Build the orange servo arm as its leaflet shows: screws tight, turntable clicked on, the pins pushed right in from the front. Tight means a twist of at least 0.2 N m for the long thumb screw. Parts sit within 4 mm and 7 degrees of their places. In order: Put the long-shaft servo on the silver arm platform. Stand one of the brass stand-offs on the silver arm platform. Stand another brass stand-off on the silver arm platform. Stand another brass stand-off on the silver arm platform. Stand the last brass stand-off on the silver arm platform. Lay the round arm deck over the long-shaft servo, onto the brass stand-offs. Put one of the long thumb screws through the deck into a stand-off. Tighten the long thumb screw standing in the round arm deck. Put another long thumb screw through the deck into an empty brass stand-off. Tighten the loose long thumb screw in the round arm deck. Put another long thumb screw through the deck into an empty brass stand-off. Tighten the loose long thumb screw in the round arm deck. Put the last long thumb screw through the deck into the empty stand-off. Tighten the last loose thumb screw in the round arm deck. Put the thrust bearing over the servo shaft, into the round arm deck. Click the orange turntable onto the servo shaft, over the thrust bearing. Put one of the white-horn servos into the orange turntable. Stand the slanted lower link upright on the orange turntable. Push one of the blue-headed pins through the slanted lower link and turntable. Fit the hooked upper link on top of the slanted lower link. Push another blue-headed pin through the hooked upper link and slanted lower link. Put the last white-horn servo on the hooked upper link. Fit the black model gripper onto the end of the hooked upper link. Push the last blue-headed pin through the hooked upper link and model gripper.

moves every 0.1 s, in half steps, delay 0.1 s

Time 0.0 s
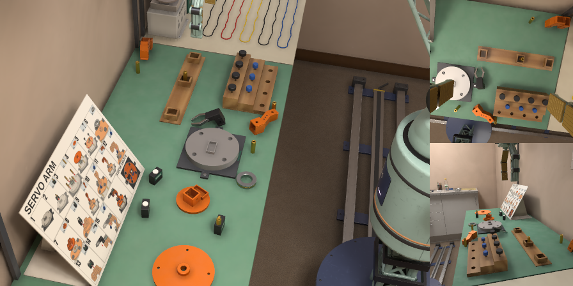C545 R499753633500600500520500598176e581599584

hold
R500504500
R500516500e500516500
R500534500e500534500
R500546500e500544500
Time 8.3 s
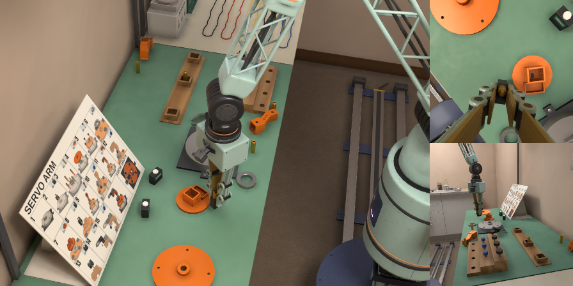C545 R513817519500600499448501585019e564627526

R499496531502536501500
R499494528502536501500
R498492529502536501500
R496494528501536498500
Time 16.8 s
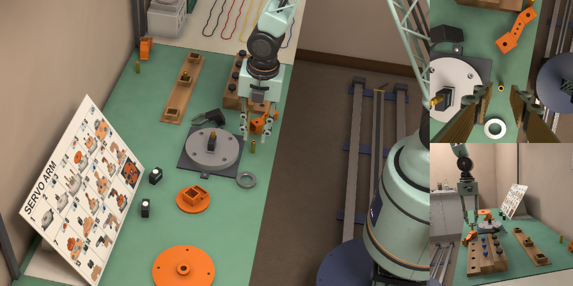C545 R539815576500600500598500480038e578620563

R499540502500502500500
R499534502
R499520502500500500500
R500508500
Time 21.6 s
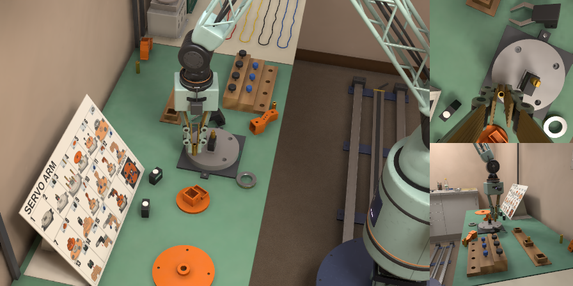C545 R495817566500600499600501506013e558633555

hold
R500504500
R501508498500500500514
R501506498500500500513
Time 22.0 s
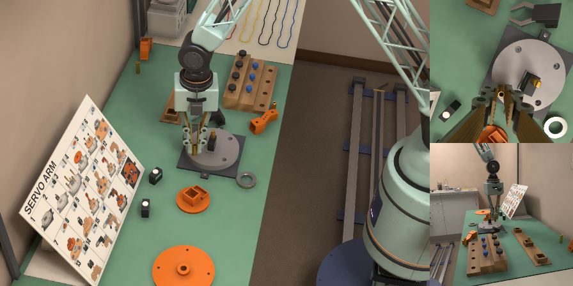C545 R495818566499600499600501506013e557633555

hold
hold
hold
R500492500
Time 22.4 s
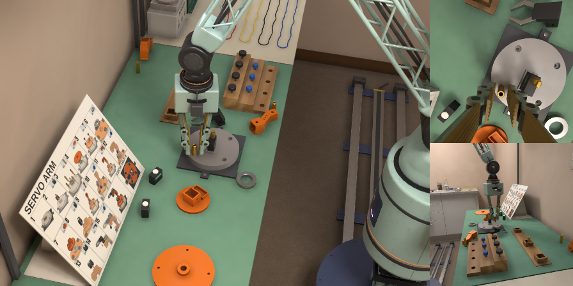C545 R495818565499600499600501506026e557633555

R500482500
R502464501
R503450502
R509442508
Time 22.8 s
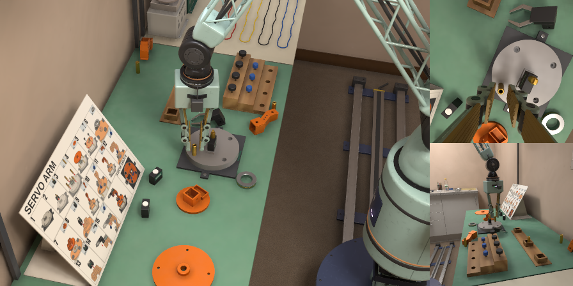C545 R495811566499600499600501506026e562629554

R516444515498502499512
R531458529498504499500
R548476543501506498500
R561496556501508498500
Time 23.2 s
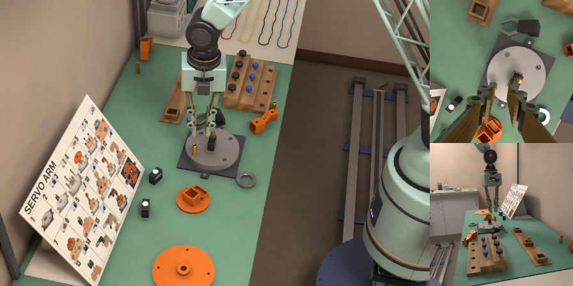C545 R502801572499600499600501503036e572622556

R571508567499508497500
R576512570499510497500
R577512569501510498500
R576510570504510498500
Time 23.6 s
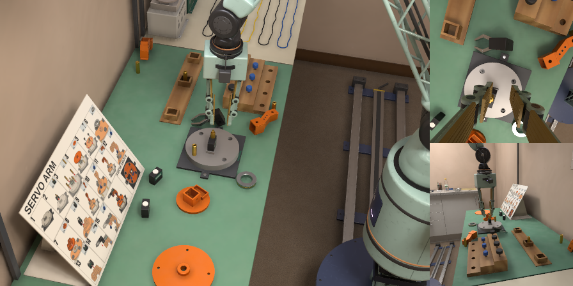C545 R518803586498600498600502496038e580620566

R574510574502510497500
R578510574502510497500
R585510574503510495500
R587510572505508496500
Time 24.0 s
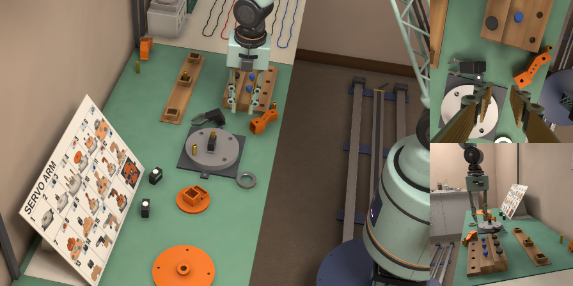C545 R535805602498600498599501489038e587618576

R582512572505508496500
R580514568503510495500
R575518565503510495500
R559524552503506495500
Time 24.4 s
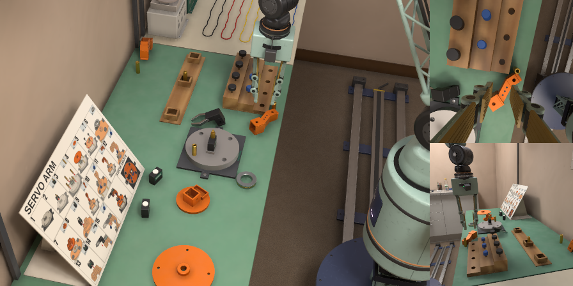C545 R552808617498600498598501482038e595618586

R542526534503504495500
R522522517
R510514507
R502508501504500498500
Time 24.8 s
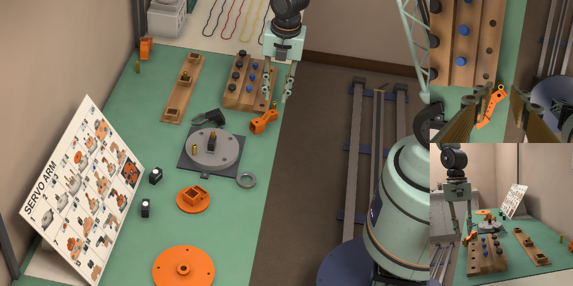C545 R559813622500600498598500480038e595620592

hold
hold
R497510501
R494522501
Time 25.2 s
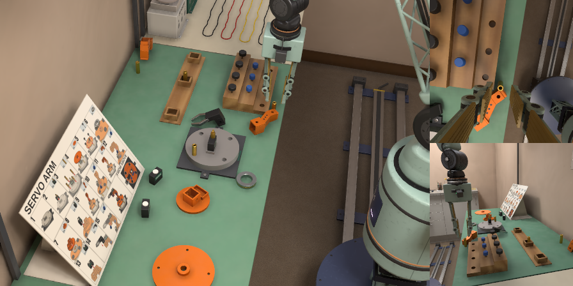C545 R558814622500600500598500480038e593621592

R493534503
R497536505502502501500
R498530503
R501520498
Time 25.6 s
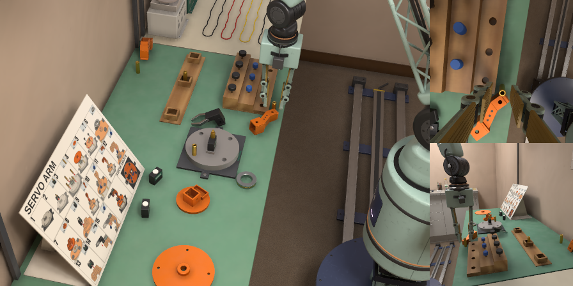C545 R557821623500600500598500479038e588626597

R501510498
hold
hold
R501498498500500500462
hold
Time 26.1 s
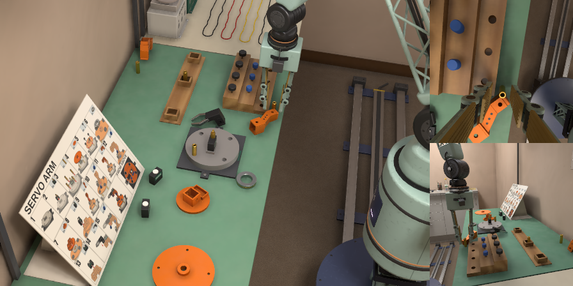C545 R558823622500600500598500479038e587626597

R500500500
hold
hold
hold
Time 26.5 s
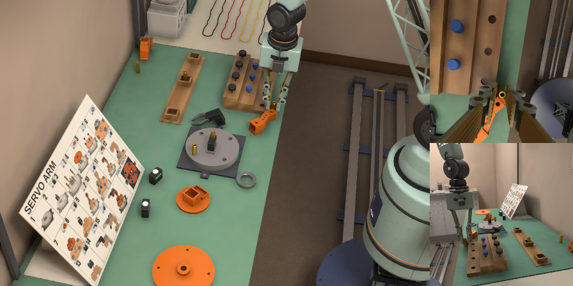C545 R558822622500600500598500479013e587626597

hold
hold
R500492500
R500482500
R499466497
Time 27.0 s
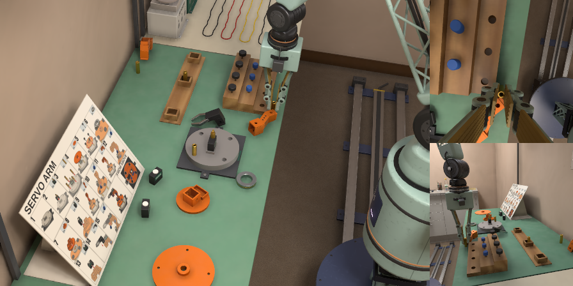C545 R558821622500600500598500479012e588625596

R495454492
R491444485498496499500
R482446476498492499500
R468460461498488499500
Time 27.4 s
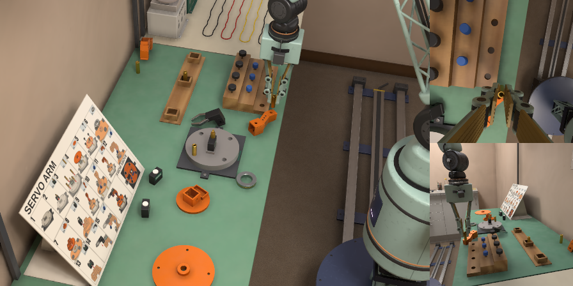C545 R556811620500600500598500481012e595618587

R456478443498486499500
R450490427500482500500
R448492419499480502500
R445496415496480502500
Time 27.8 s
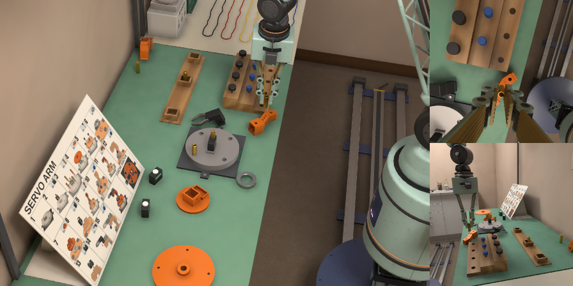C545 R547806607501600502600499493012e591616576

R444502417494480501500
R443506418494480501500
R445506419496480502500
R445504419495480504500
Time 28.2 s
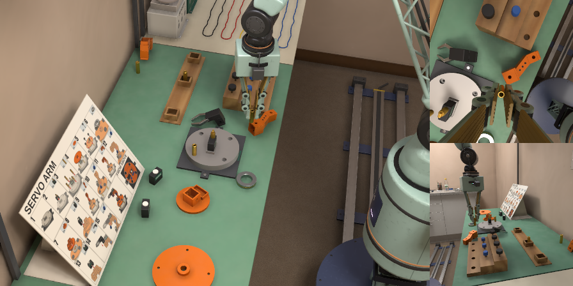C545 R534806589502600502600498508012e583618565

R448502419495480504500
R449506420494480501500
R453512422494480501500
R460522436494484501500
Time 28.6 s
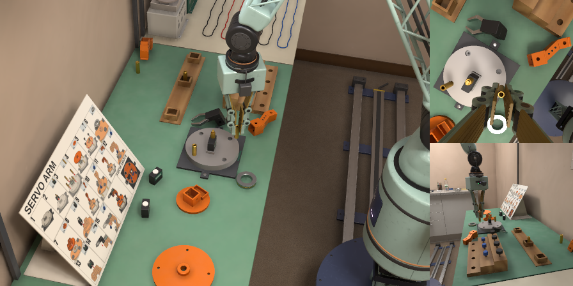C545 R523807572501600502597498523012e576620555

R469528452496488502500
R478528467495492504500
R489520481496496502500
R498510492
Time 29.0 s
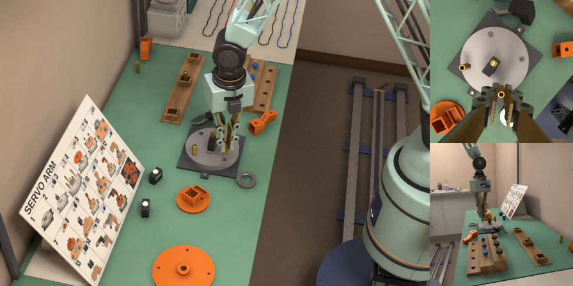C545 R517813562501600501595499531012e570624552

hold
hold
hold
R498504499
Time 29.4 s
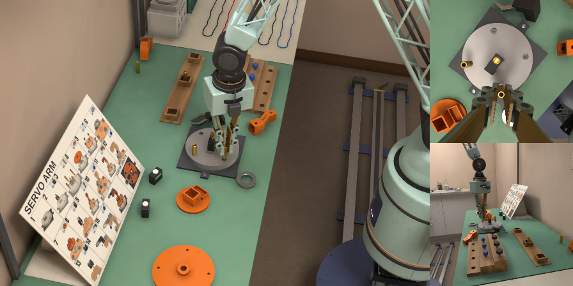C545 R517813562500600500595500531012e569624552

R498506499501500503500
R499510497
R501510498
R498508499
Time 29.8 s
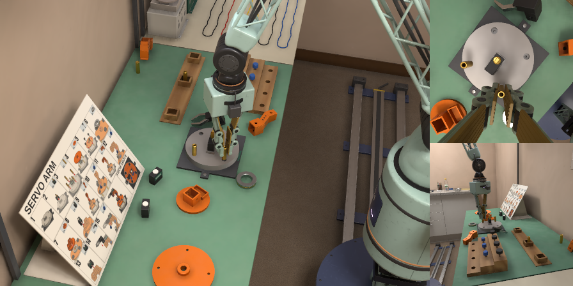C545 R517815561499600500595501531012e568625552

R501506498
hold
hold
hold
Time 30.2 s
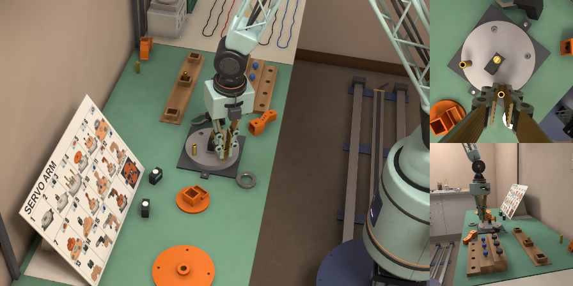C545 R517816561499600500595501531012e567625552

hold
R500504500
R501506498500500500514
hold
hold
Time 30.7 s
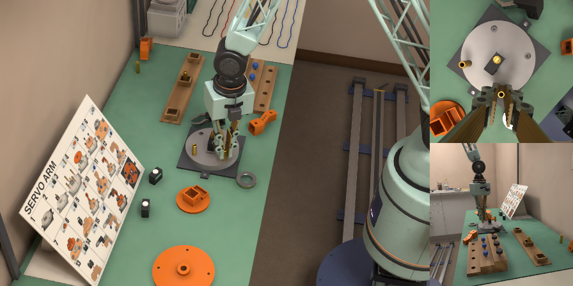C545 R517817561499600500595500531012e567626552

R500502500
hold
hold
R500498500
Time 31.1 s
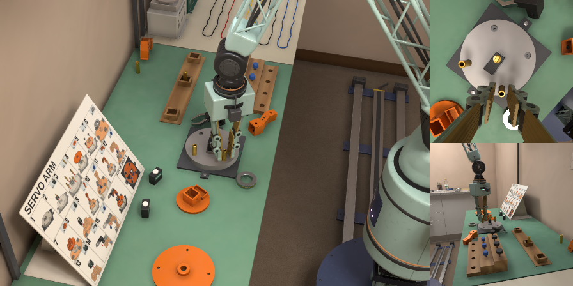C545 R517817561499600500595500531026e567626552

R498492499
R498482499
R498464499
R500448500
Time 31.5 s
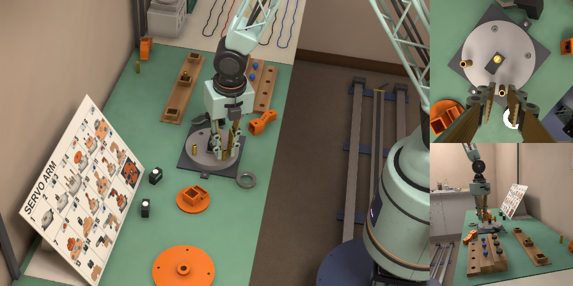C545 R517815561499600500595500531026e570623551

R498442506
R494446517500504500512
R484462540498506499500
R476482563499510497500
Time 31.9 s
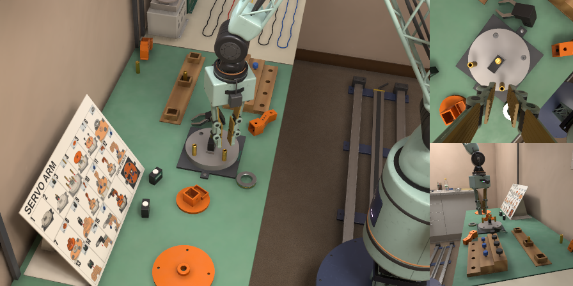C545 R516802563499600500596501529028e579618552

R468502586499512497500
R468512598501514498500
R467512603502516501500
R466512597502516501500
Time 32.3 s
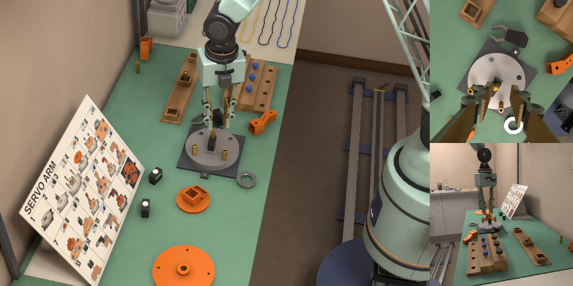C545 R509802582500600499598500520038e574623564

R467514595504516500500
R467520595504516500500
R470518598504516500500
R470516602503516502500
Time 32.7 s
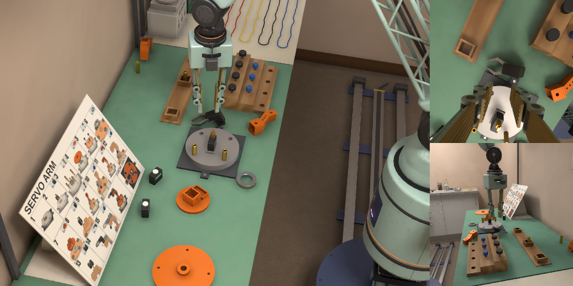C545 R502805603501600498600499508038e569629577

R467516603503516502500
R464516603504516500500
R466514601504516500500
R466512601506514502500
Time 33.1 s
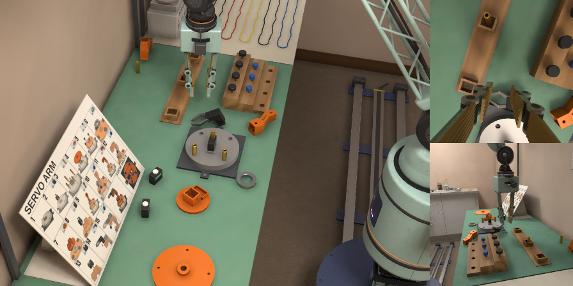C545 R495808625501600498600499496038e564638590

R467512603505514503500
R465514599503516502500
R469512592503514502500
R473510578506512502500
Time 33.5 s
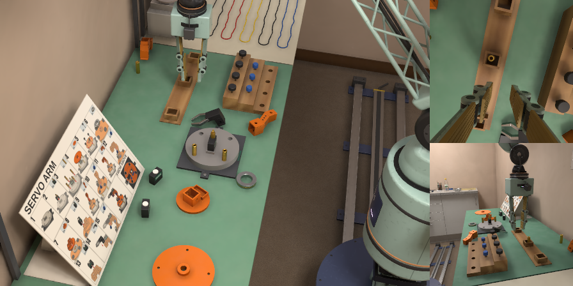C545 R488811646501600498599499485038e560647602

R481508555506508502500
R486506534503506502500
R495504516
R498502506
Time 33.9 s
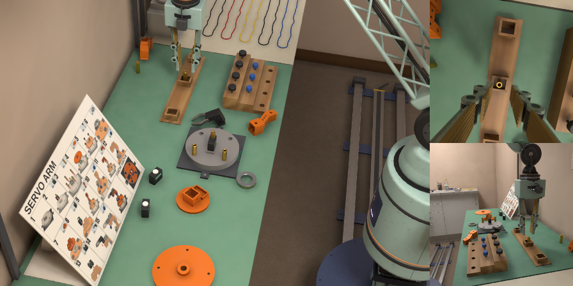C545 R485812657501600498598499479038e558652606

hold
hold
R497506501502500501500
R496514502503500502500
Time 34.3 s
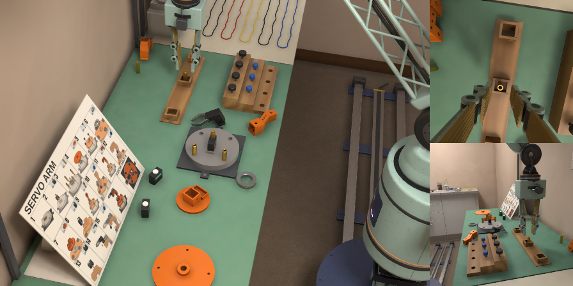C545 R485812657500600500598500479038e558651606

R495526504
R495530504
R496524502
R500514500
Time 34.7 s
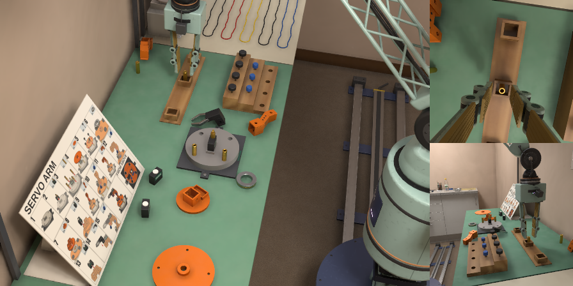C545 R484818658500600501598500479038e556654607

hold
hold
hold
R500500500500498500462
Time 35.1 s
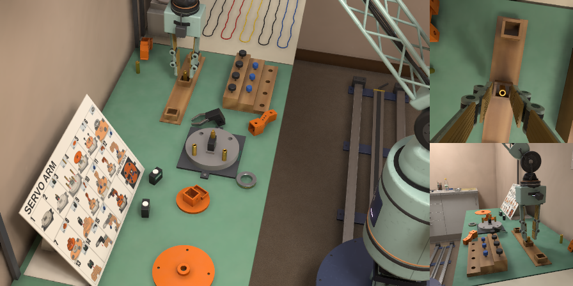C545 R484819658499600501598501479038e556654607

hold
hold
hold
hold
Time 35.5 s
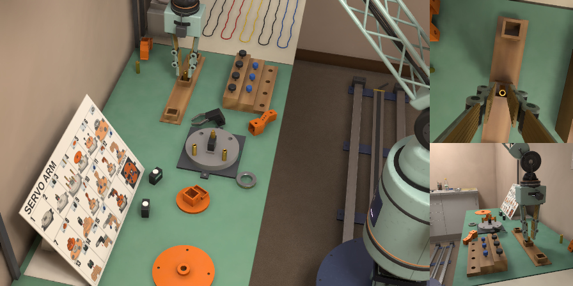C545 R484819658499600501598501480014e556654607

hold
hold
hold
R500492500
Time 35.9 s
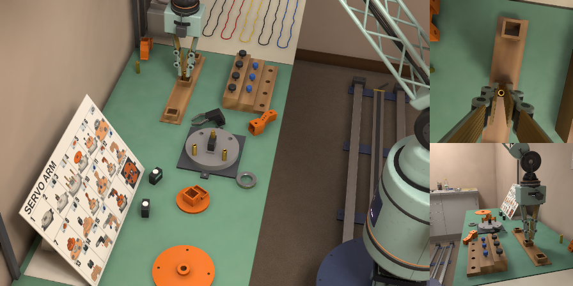C545 R484819658499600501598501480013e556654607

R500482500
R501462498
R499448497
R503436492
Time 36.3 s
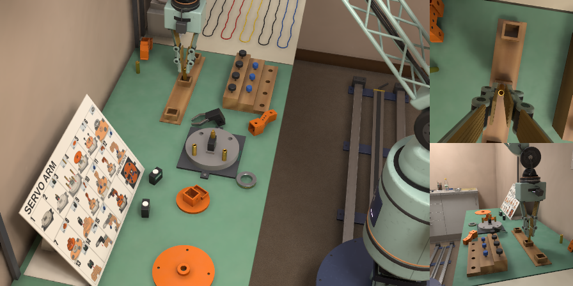C545 R484811658499600501598501480013e559650605

R507436485
R516446468499498497500
R526464448499494497500
R537486428499492497500
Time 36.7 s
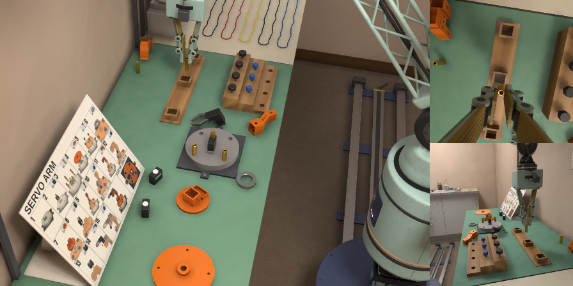C545 R487800651499600502598501482013e565641598

R545496415498492499500
R548498407498492499500
R548496403497490498500
R548500400496490495500
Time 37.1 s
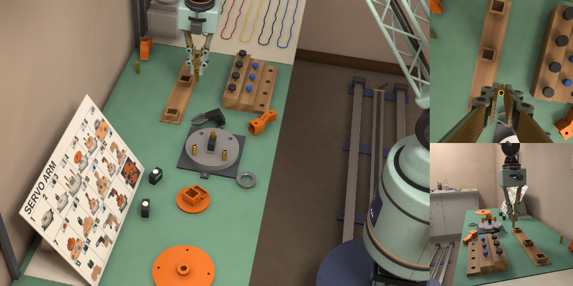C545 R497799631498600503599502489013e571631587

R550504401496490495500
R550506404497490498500
R550506404497490498500
R552504405495490497500
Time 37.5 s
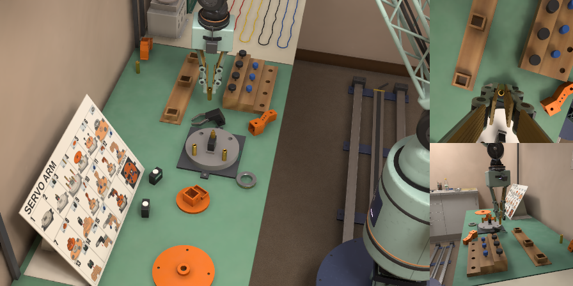C545 R508801610498600503600502496013e576624575

R552504405495492497500
R547512412495492497500
R542526420497492498500
R532540435497494498500
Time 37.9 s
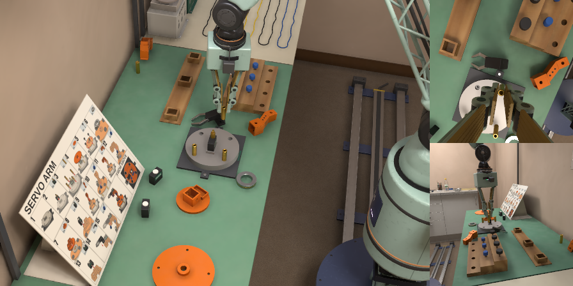C545 R518804590499600503600501503013e579620566

R524546451497494498500
R514538471
R506524487
R502508497
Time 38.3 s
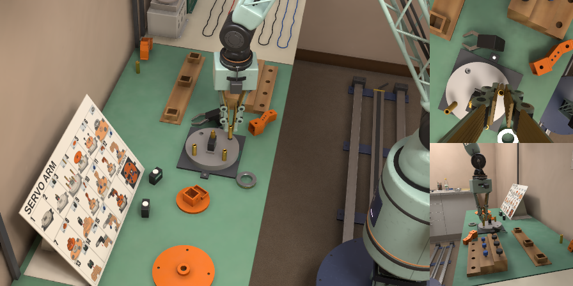C545 R521811583500600502600500506013e574623564

R500502500
hold
hold
R501502503499500502500
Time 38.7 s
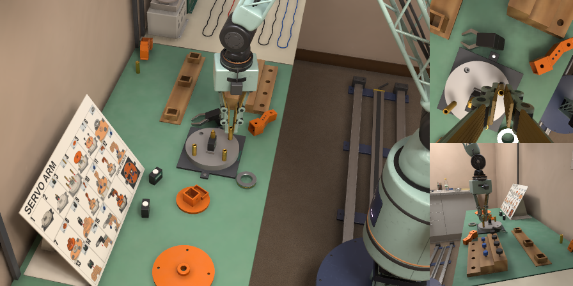C545 R522812583500600501600500505013e574623564

R498504506498500503500
R500506507500500504500
R500508504
R499508502
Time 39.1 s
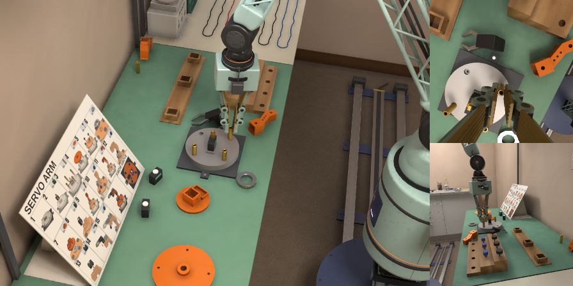C545 R522813584497600500600503505013e574623566

R499506502
hold
hold
R500504500
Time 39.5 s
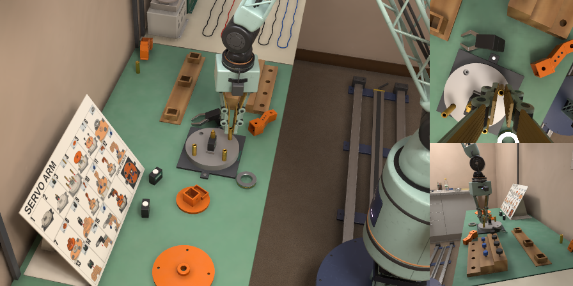C545 R522814584498600500600502505013e573624566

R500508500499500502514
R498508499499500502513
hold
R500500500
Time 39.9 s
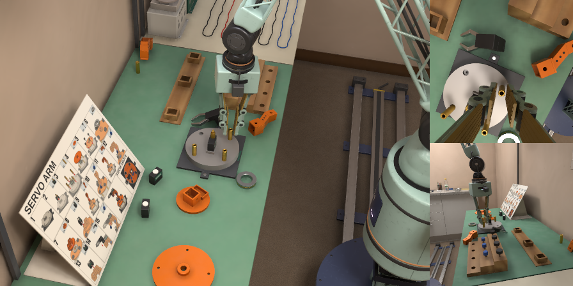C545 R521815584497600500600503505026e573624567

R502498501
R500492500
R499482502
R496470507501498498500
